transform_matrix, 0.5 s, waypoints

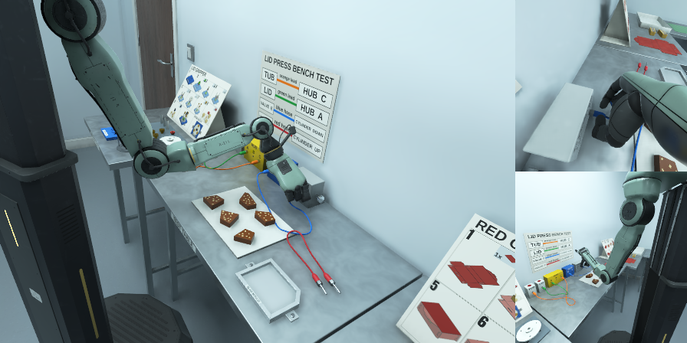R 435 -489 46, 40 -14 -91, -57 -82 -12, 8, tips 21 36 128, 24 73 131, 8 53 78, -14 51 69. Base. Camera -461 -766 641, 79 38 -49, 48 -88 8
matrix: 0.722 -0.566 0.399 0.435 -0.562 -0.815 -0.139 -0.489 0.404 -0.124 -0.906 0.046; gripper: 0.008; thumb: 0.021 0.036 0.128; index: 0.024 0.073 0.131; middle: 0.008 0.053 0.078; ring: -0.014 0.051 0.069
base: 0.000 0.000 0.000

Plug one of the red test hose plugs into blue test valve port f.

matrix: 0.570 -0.729 0.379 0.386 -0.679 -0.678 -0.282 -0.511 0.463 -0.096 -0.881 0.071; gripper: 0.018; thumb: 0.022 0.029 0.129; index: 0.023 0.082 0.131; middle: 0.008 0.052 0.088; ring: -0.014 0.048 0.079
